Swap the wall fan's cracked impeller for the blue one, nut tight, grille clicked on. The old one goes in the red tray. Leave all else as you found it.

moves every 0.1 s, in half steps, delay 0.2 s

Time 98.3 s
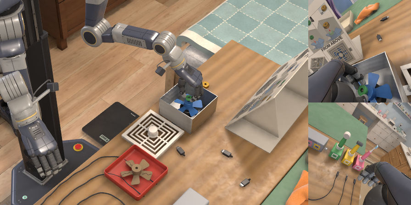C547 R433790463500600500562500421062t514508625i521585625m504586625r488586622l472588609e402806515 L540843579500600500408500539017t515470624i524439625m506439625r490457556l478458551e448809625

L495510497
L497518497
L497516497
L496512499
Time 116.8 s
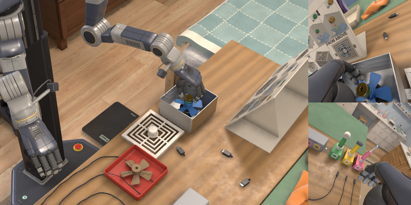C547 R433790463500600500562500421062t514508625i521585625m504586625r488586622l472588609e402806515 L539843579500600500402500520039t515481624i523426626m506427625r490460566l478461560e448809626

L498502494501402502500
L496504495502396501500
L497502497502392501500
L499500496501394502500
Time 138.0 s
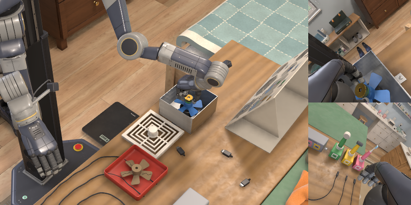C547 R433790463500600500561500421062t514508625i521585625m504586625r488586622l472588609e401806515 L540844579500600500573500431029t515476625i524433626m506431625r490459566l478461559e484786578

Lt500497499i500503499m500501499
Lt501489497i499506498m500504498r500500499l501500499
L498502499500504500500t502480494i499509497m499508497r500500497l501500497
L498500499500522500500t502477492i498511496m499510496
L498500499500548500500t502479493r500500497l500500497
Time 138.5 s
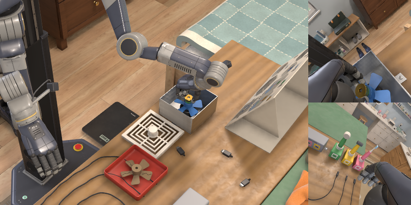C547 R433790463500600500562500421062t514508625i521585625m504586625r488586622l472588609e402806515 L540844579500600500572500430024t515474625i524436626m506434625r490459565l479461559e483786578

L496500499500576500500t501479493i498512496m500510496r500500497
L496500499499596498500l500500498
L496500499499604498500r500500497l501499498
L496500499502606499500e443554569
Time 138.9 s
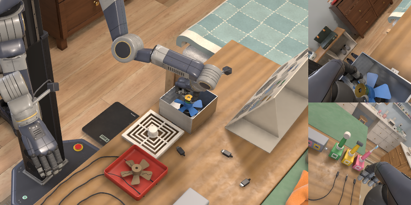C547 R433790463500600500562500421062t514508625i521585625m504586625r488586622l472588609e402806515 L540844579500600500543500410022t516472624i524436625m506435625r490460561l479460555e477791580

L496500499502608499500t501478493m500509497r500499497l500499498
L496500501502608499500
L496500501500608500500
L496500501500606500500t500478493r499499499l500499499
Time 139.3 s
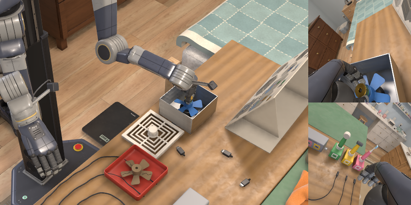C547 R433790463500600500561500421062t514508625i521585625m504586625r488586622l472588609e401806515 L540844578500600500465500406022t516472624i524436625m506435625r490459558l479459553e463803594

L498500501500606500500
L496500501499606498500
L497500503499600498500t499478493r500499499l500500499
L497500503499592498500
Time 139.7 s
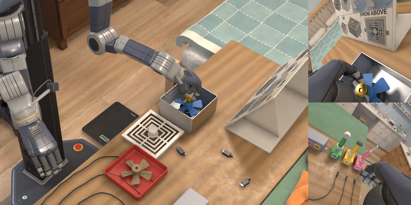C547 R433790463500600500562500421062t514508625i521585625m504586625r488586622l472588609e401806515 L540844578499600500408499462022t516472624i524436625m506435625r490458557l478458552e454809615

L499500502499586498500
L499500502500582500500
L499500502498580501500
L499500502498582501500
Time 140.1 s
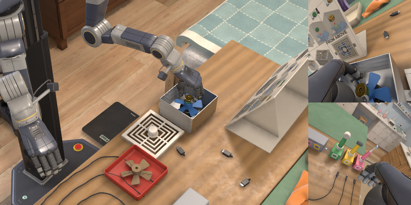C547 R433790463500600500562500421062t514508625i521585625m504586625r488586622l472588609e401806515 L539844578500600501406499533022t516472624i524436625m506435625r490457556l478458551e448809625

L501500502498586501500
L501500502498592501500
L501500502498600501500
L501500502500604500500
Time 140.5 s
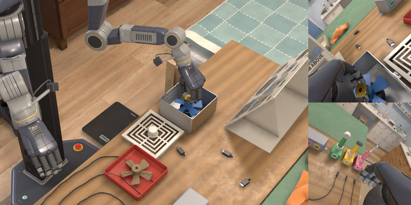C547 R433790463500600500561500421062t514508625i521585625m504586625r488586622l472588609e401806515 L539844578500600501444499583022t515472624i524436625m506434625r490457556l478458551e453809619

L500500500500606500500
L500500500498606501500e619458465
L502498499499606502500
L500498500501598502500
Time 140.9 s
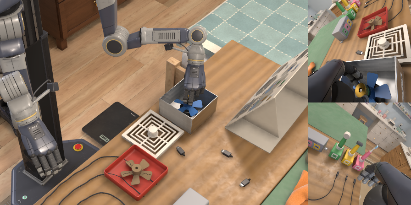C547 R433790463500600500562500421062t514508625i521585625m504586625r488586622l472588609e401806515 L539844578501600501519499598022t515472624i524436625m506435625r490457556l478458551e471806608

L500498500500574500500
L499498498500554500500
L499498498500546500500e557472523
L499498498500546500500e561474545
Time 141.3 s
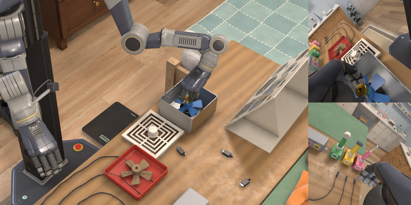C547 R433790463500600500562500421062t514508625i521585625m504586625r488586622l472588609e401806515 L539844579500600500578500562022t515472624i524436625m506434625r490457556l478458551e486798604

L499498498500550500500e566468554
L499498498500556500500e568460547
L499498498500560500500e565456535
L499498498500552500500e553460524
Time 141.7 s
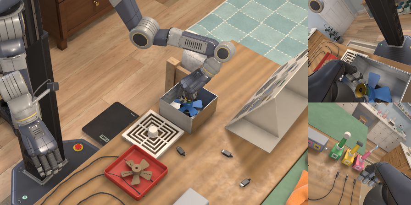C547 R433789463500600500562500421062t514508625i521585625m504586625r488586622l472588609e401806515 L539844579500600500596500529022t515472624i524436625m506435625r490457556l478458551e495795609

L498498499500526500500
L498498499500506500500
hold
hold
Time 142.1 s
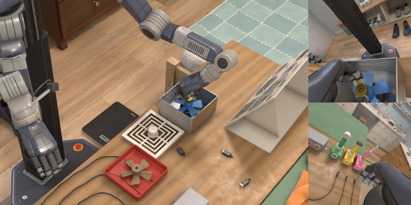C547 R433790463500600500562500421062t514508625i521585625m504586625r488586622l472588609e401806515 L540844579500600500600500494022t515472624i524436625m506434625r490457556l478458551e503789613

Lt499487497i499507498m500506498
L498500499t500498500i500501500m500501500
Lt500501500i500499500m500499500
L499500498500492500500t500502500i500497500m500497500
L498502499500470500500t500503500i500496500m500496500
L498502499500446500500t500506500i500493500m500494500r500501501l500501501
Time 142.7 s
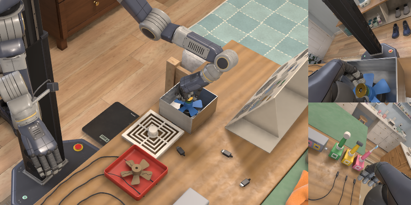C547 R433790463500600500561500421062t514508625i521585625m504586625r488586622l472588609e401806515 L540844579500600500600500494025t516474625i524435626m506433625r490457556l478458551e503789613

L496500499500422500500i499493500r500503503
L496500499500402500500i499496500r500502506l501502505
L496500501500394500500l501501504
L496500499500394500500r500500503
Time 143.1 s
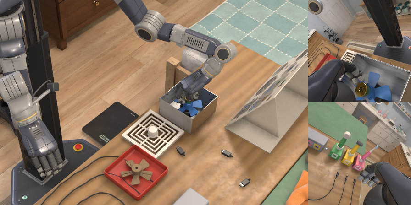C547 R433790463500600500562500421062t514508625i521585625m504586625r488586622l472588609e401806515 L540844578500600500591500541038t515479625i524427626m506427626r490460558l478459552e498793616

L496500499502394499500r500500502l501501503
L496500499502392499500r500500502
L496502499500392500500r500500502l501501502
L496502499500394500500r500500502l500500502
